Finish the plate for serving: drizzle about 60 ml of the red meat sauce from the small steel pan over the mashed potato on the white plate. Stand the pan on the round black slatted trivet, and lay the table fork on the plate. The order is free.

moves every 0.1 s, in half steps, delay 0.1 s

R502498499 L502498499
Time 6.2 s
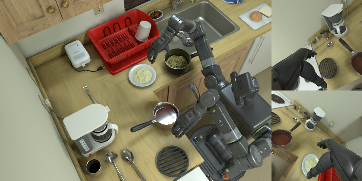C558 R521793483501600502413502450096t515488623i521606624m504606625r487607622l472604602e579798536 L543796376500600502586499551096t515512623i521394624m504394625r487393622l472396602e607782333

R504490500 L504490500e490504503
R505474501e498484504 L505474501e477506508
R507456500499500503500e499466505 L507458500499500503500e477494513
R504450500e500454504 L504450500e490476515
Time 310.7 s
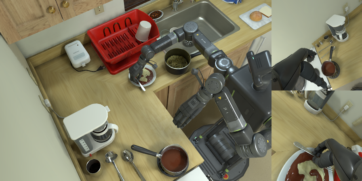C558 R484863493501600502418501443004t515537624i524557625m506557625r490542561l479540555e570804542 L543767376500600502586499551096t515512623i521394624m504394625r487393622l472396602e606762338

Rt500503500
Rt500501500i500499500m500499500
Rt500500499i500501500m500501500
Rt500499499
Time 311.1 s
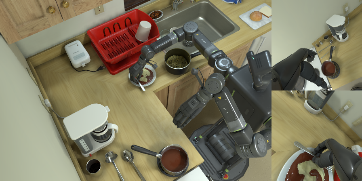C558 R484863493501600502418501443005t515537624i524557625m506557625r490542561l479540555e570804542 L543767376500600502586499551096t515512623i521394624m504394625r487393622l472396602e606762338

Rt500498500i500502500m500502500
Rt500497500i500503500m500502500
Rt500497500i500504500m500504500
Rt500497500i500504500m500504500r500500502l500500502
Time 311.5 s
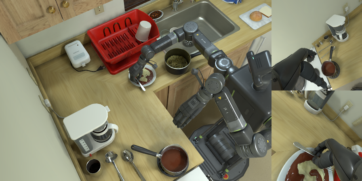C558 R484863493501600502418501443010t515535624i524559625m506559625r490542561l479540555e570804542 L543767376500600502586499551096t515512623i521394624m504394625r487393622l472396602e606762338

Rt500497501
hold
Rr499500502l500500502
hold
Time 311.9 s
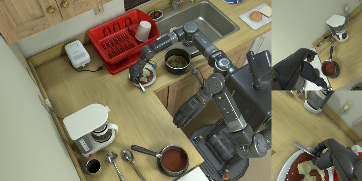C558 R484863493501600502418501443016t515531624i524563625m506562625r491541563l479540557e570804542 L543767376500600502586499551096t515512623i521394624m504394625r487393622l472396602e606762338

Rr500500502
Rl500499501
Rr500499501
Rr500499501
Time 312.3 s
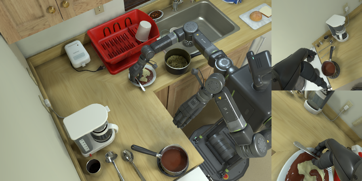C558 R484863493501600502418501443017t515531625i524563625m506562625r490541565l479540558e570804542 L543767376500600502586499551096t515512623i521394624m504394625r487393622l472396602e606762338

R503496498l500500501
R503492498
R501488497
R501484497
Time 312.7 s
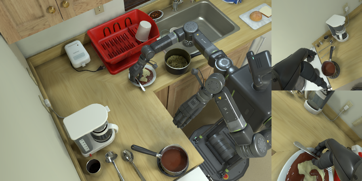C558 R484862493500600502418501443017t515531625i524563625m506562625r490540566l478539560e570804542 L543767376500600502586499551096t515512623i521394624m504394625r487393622l472396602e606762338

R502482499
R502480499
R502476499
R502472496
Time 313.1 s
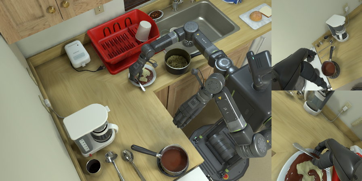C558 R484859493500600502418501443017t515531625i524563625m506562625r490540566l478539560e571804542 L543767376500600502586499551096t515512623i521394624m504394625r487393622l472396602e606762338

R501468495
R502468487
R500464479
R501464474t500494500i500505500m500506500
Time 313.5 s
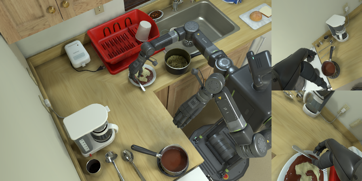C558 R484853492501600502418501443017t515531625i524563625m506562625r490540566l478539560e570804542 L544767376500600502586499551096t515512623i521394624m504394625r487393622l472396602e606762338

R498462469t500489500i500511500m500511500
R500464463t500484500i500516500m500516500
R501462458t500482500i500518500m500518500
R504460454t500482500i500518500m500518500
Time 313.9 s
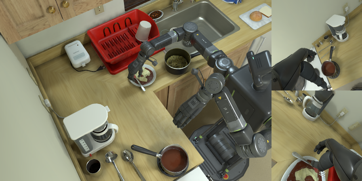C558 R484846485501600502418501443042t515519625i524576625m506575625r490540566l478539560e567804540 L543767376500600502586499551096t515512623i521394624m504394625r487393622l472396602e606762338

R503458450t500481500i500518500m500518500
R502462451t500484500i500514500m500515500
R499464450i500509500
R498464448
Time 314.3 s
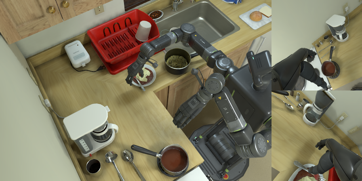C558 R484838476501600502418501443086t515496625i524597626m506597626r490540566l478539560e561803536 L543767376500600502586499551096t515512623i521394624m504394625r487393622l472396602e606762338

R497462446
R498464448e470488476 Le499500503
R499466450
R500466452
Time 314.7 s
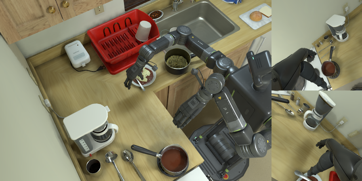C558 R483832466501600502418501443090t515494625i524599626m506599626r490540566l478539560e556802532 L543767376500600502586499551096t515512623i521394624m504394625r487393622l472396602e606762339

R501472453
R501474458
R501478462
R503480468
